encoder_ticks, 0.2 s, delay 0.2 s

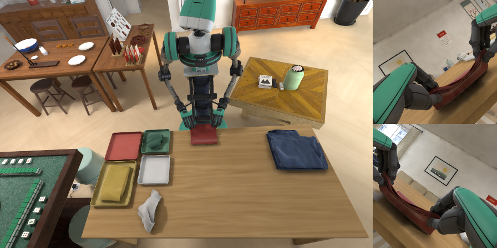R joints -9 20 -21 107 -49 -1 63, 482 -83 53, 69 30 -66, 60 27 75, 0, tips 16 37 126, 22 53 126, 5 52 127, -12 47 122, -27 49 109. L joints -9 18 -22 106 -16 -2 27, 480 65 52, 68 -31 -67, -61 27 -75, 0, tips 15 -39 125, 20 -55 127, 5 -54 126, -13 -47 122, -28 -49 109. Torso joints 290. Base. Camera 1276 -26 1108, -61 -8 -79, -1 100 -9
1943,2281,1812,3261,1488,2037,2763,0,16,37,126,22,53,126,5,52,127,-12,47,122,-27,49,109,1944,2248,1803,3259,1866,2026,2354,0,15,-39,125,20,-55,127,5,-54,126,-13,-47,122,-28,-49,109,290,0,0,2048

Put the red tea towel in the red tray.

2153,2510,1615,3346,1726,1794,2781,0,17,63,116,20,39,120,5,41,122,-12,47,122,-27,49,109,2058,2345,1741,3338,1957,1828,2386,0,17,-64,115,20,-40,121,5,-46,123,-13,-47,122,-28,-50,109,290,0,0,2048
